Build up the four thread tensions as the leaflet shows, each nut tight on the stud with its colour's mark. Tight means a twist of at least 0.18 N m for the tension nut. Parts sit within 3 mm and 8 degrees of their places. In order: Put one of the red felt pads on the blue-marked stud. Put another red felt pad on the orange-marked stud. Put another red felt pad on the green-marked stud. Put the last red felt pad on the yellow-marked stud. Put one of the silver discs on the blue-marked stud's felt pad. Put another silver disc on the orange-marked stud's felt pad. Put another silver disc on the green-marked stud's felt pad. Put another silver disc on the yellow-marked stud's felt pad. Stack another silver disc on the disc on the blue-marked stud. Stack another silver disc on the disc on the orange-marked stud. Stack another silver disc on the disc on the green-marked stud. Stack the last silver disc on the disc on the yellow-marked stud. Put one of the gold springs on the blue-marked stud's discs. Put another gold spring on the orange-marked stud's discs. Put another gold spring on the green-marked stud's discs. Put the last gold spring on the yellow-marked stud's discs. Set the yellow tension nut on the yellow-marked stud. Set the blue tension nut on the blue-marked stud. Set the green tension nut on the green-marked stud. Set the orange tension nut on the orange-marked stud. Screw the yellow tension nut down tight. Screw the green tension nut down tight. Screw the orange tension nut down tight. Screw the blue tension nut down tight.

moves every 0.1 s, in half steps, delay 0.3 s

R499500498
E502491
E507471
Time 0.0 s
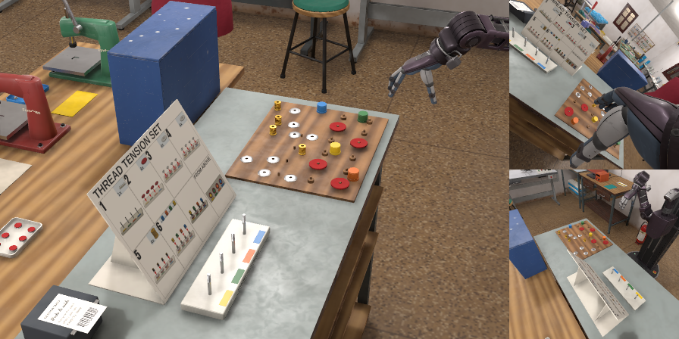C535 R585705617500600500409500541081t513490603i518589604m503589605r489590602l476588586e666686631

E512450
E513444
E510459
hold
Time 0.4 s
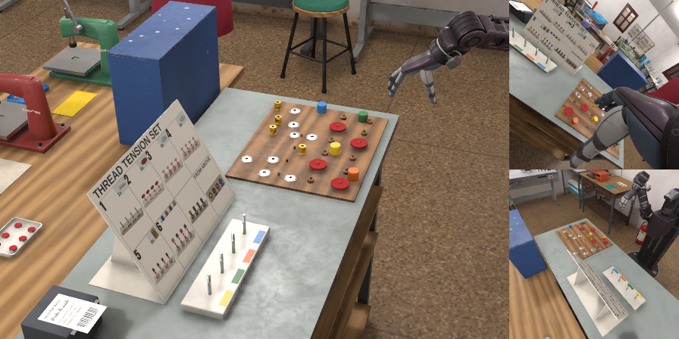C535 R585705617500600500409500541081t513490603i518589604m503589605r489590602l476588586e666686631

hold
hold
hold
hold
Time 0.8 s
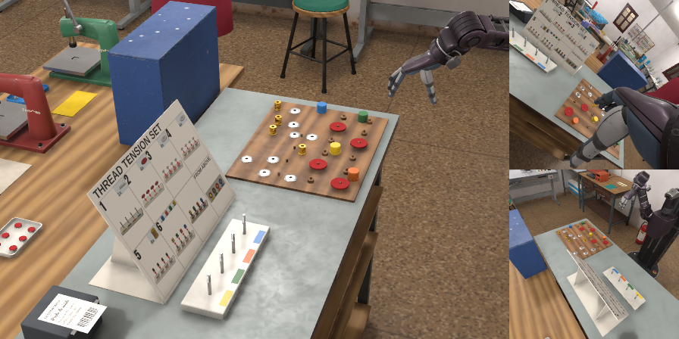C535 R585705617500600500409500541081t513490603i518589604m503589605r489590602l476588586e666686631

hold
R486518504
R472540510500498500500
R455564517500496500500
R445578524500496500500
R441582526500496500500
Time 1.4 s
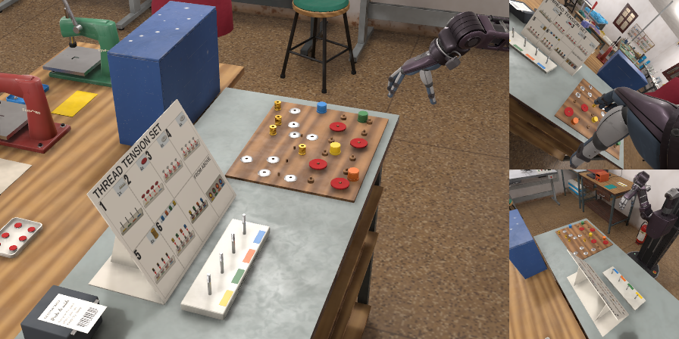C535 R584707618500600500409500541081t513490603i518589604m503589605r489590602l476588586e665686631

R441584524501496502500
R441586524501494502500
R439588525500494500500
R440586527500494500500e445554533
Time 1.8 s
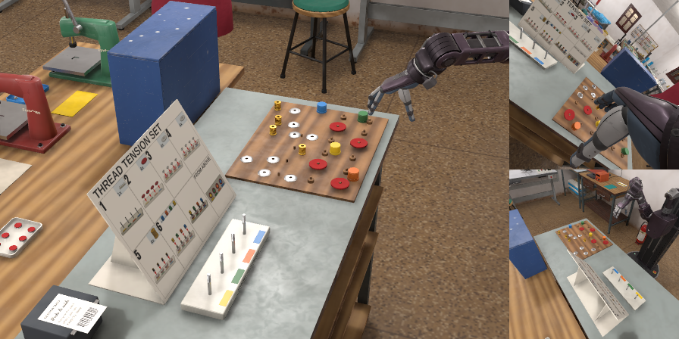C535 R573722623500600500408501538081t513490603i518589604m503590605r489590602l476588586e658691637

R440586527e446556530
R445578524501496502500
R452570519501496502500
R461556515
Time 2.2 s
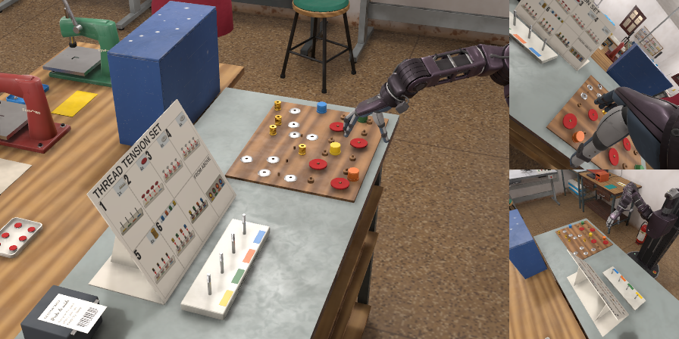C535 R560741628501600500406501534081t513490603i518589604m503590605r489590602l476588586e646700642

R472538510501498502500
R487518506
hold
R501498497
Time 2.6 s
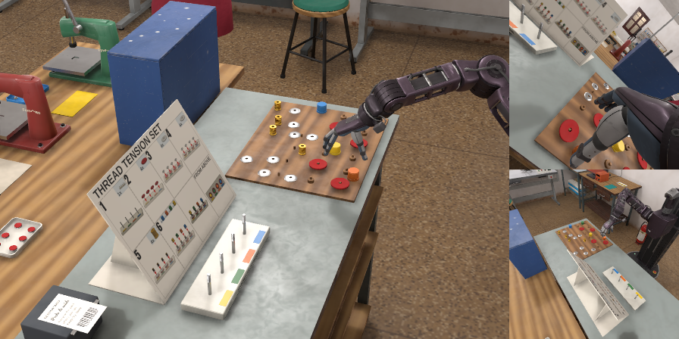C535 R549757634501600500405501532081t513490603i518589604m503590605r489590602l476588586e636710645

hold
hold
R501492497e501490497
R501480497e501478497
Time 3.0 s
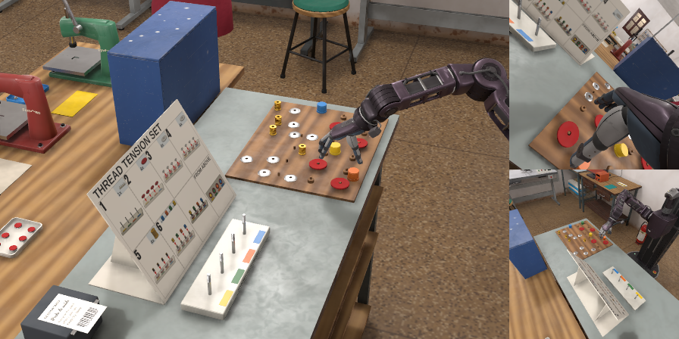C535 R548759634500600500405500532081t513490603i518589604m503590605r489590602l476588586e636710645

R501466497e500466500
R501456497e500458500
R501448497e502454499
R501444497e502454499
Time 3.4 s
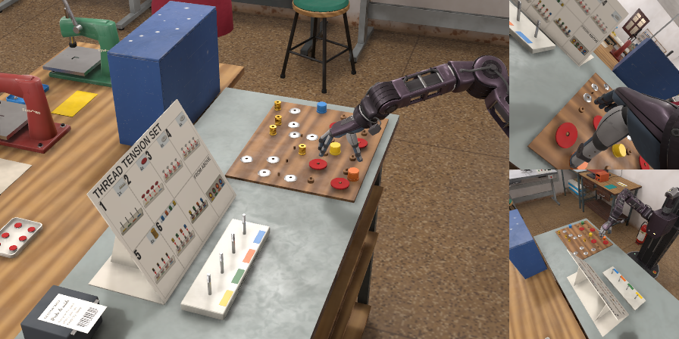C535 R548755634500600500405500532081t513490603i518589604m503590605r489590602l476588586e635706645

R501450497e500456500
R501458497e500458500
R501458497e500460500
R501460497e500460500
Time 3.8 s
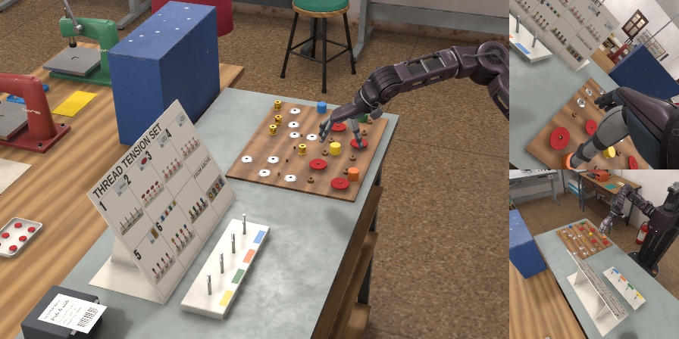C535 R548745634500600500405500532081t513490603i518589604m503590605r489590602l476588586e636699645

R501460497e501460502
R501456497e501458502
R501454497e500456500
R501456497e500456500
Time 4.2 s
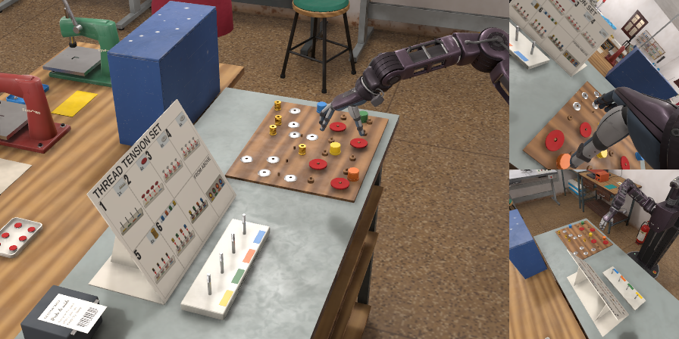C535 R548737634500600500405500532081t513490603i518589604m503590605r489590602l476588586e636690644

R501456497e500458500
R501458497e500458500
R501464497e501460502
R501474497e499466503
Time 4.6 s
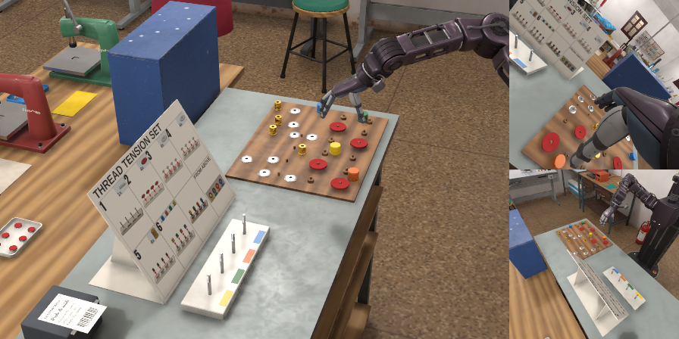C535 R548727634500600500405500532081t513490603i518589604m503590605r489590602l476588586e636681644

R501486497e499480503
hold
hold
hold
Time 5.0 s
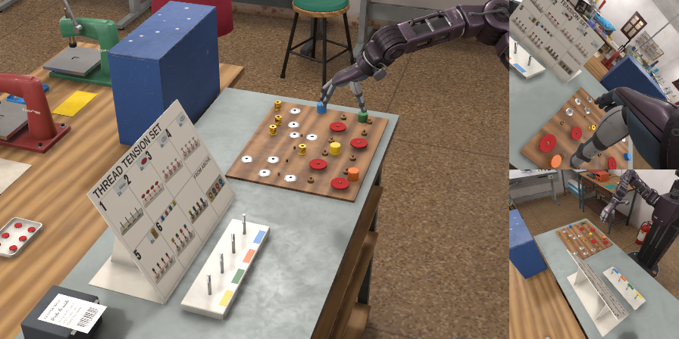C535 R548721634500600500405500532081t513490603i518589604m503590605r489590602l476588586e636672645

Re498516510
Re496534521
Re494544527
Re492546526
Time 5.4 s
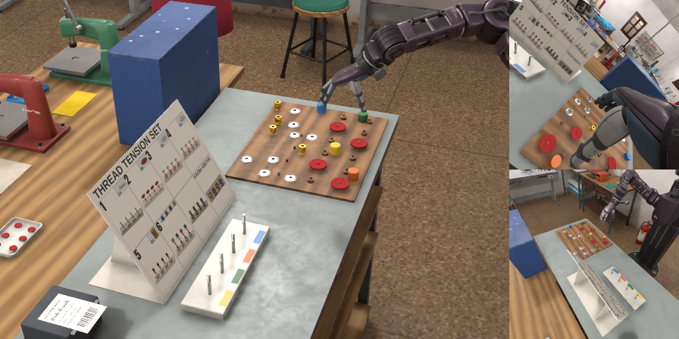C535 R548721634500600500405500532081t513490603i518589604m503590605r489590602l476588586e635672645

Re490548522
Re488548518
Re487548515
Re490538511
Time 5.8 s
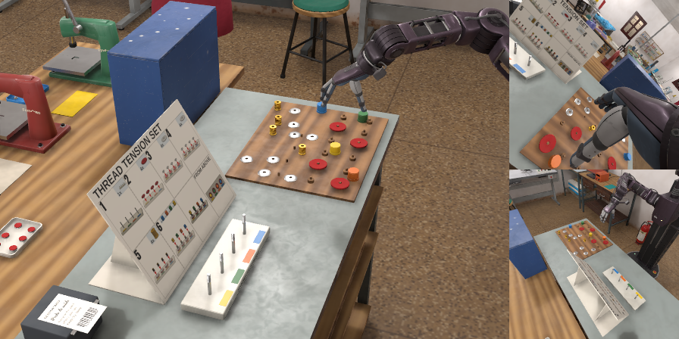C535 R548720634500600500405500532081t513490603i518589604m503590605r489590602l476588586e634680650

hold
hold
hold
R500518496498500501500e506502504
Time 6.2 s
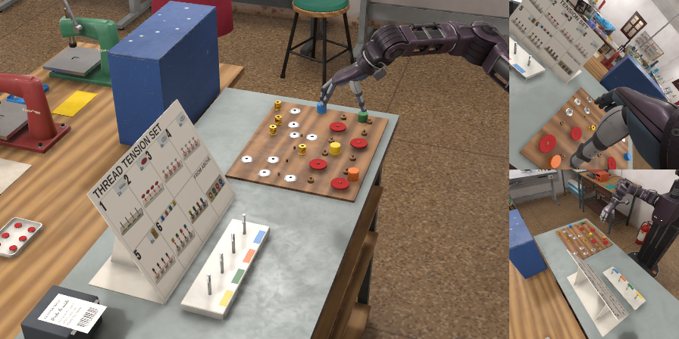C535 R548721635500600500405500532081t513490603i518589604m503590605r489590602l476588586e632689653

R501542497496502502500e508508508
R503566497493502503500e511522515
R503580497490502502500
R503590497486502504500
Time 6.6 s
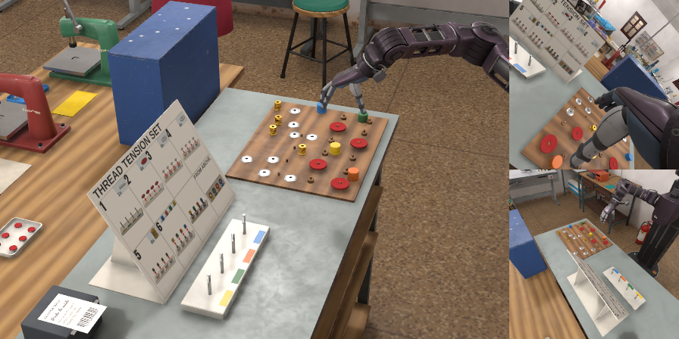C535 R548723634500600499405500532081t513490603i518589604m503590605r489590602l476588586e632690653

R503594497487504506500
R503596497487504506500
R503592497487502506500
R503584497489502505500
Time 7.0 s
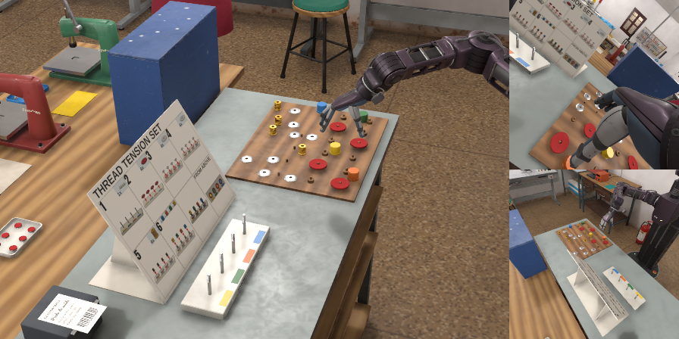C535 R548741634497600491406500534081t513490603i518589604m503590605r489590602l476588586e634697657

R504574498491502504500
R501556497495502502500
R501540497496502502500
R501520497
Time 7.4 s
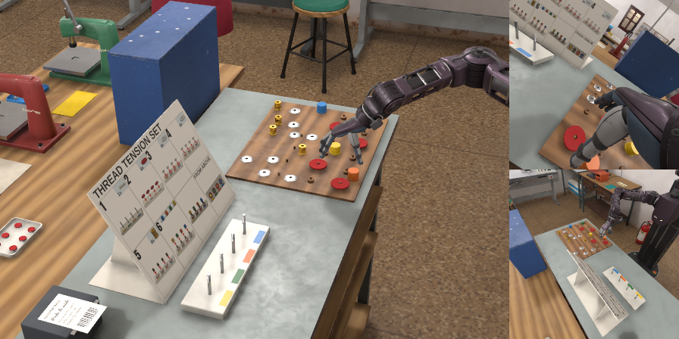C535 R548760634493598483407500536081t513490603i518589604m503590605r489590602l476588586e635709659

R501506497
hold
hold
hold
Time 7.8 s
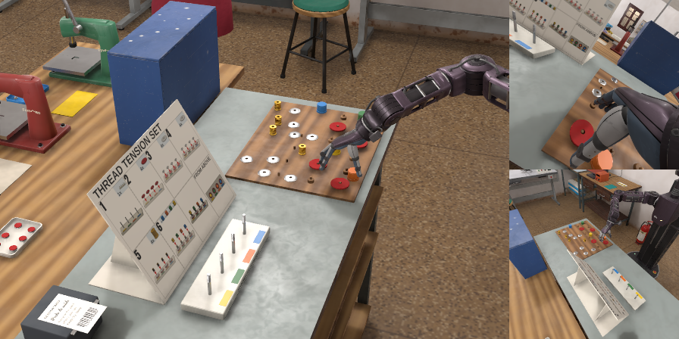C535 R548768633492598480407500536081t513490603i518589604m503590605r489590602l476588586e635715660

hold
R500496496
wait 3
Rm500499500
Ri498500500m500487500r500493501l500499501
Ri497500500m500460488r500468497l501483506
Ri496500500m501454471r501447475l505456499
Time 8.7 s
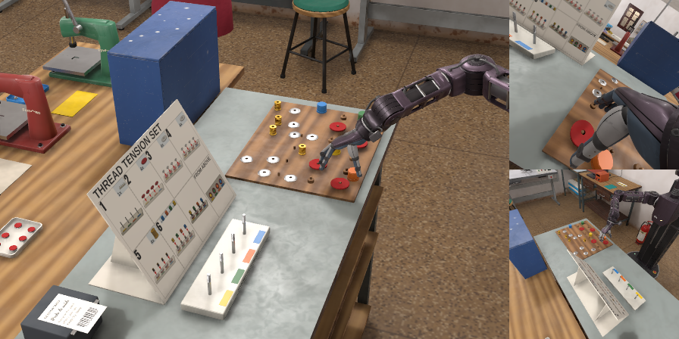C535 R548768633492598481407500536081t513490603i518589604m503590605r489590602l476588586e635714660

Ri497500500m502466461r502456458l506448476
Rm502486470r501479463l504466460
Rr501496480l501490469
Rr500499495l500501485
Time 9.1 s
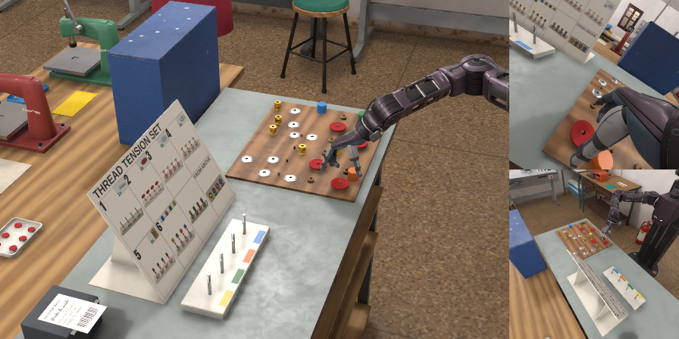C535 R548768633492598481407500536064t513490603i514589604m504544585r491544588l480554590e635714660

Rr500500498
R503502497t500508501i499492501r500501496l500500498
R503508497t500512497i500489497
R502520499t500511494i500492497
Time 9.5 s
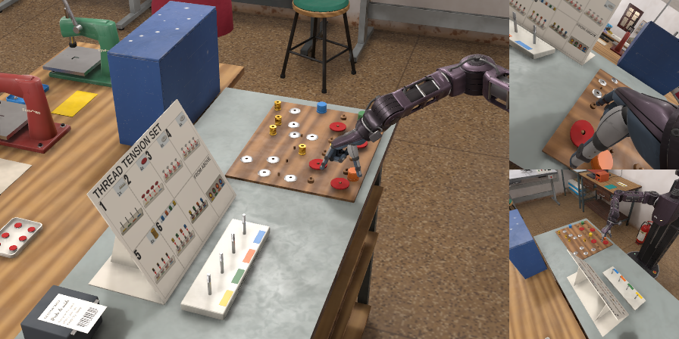C535 R548768633492598481407500536061t513489603i513589604m506537563r491533559l482533552e635714660

R502534499i500495494
R501544497t500503496i500497497
R501548497t500508500i500491499m500500499r500500499l501500499
R501540497t500502499i500499499r500499500
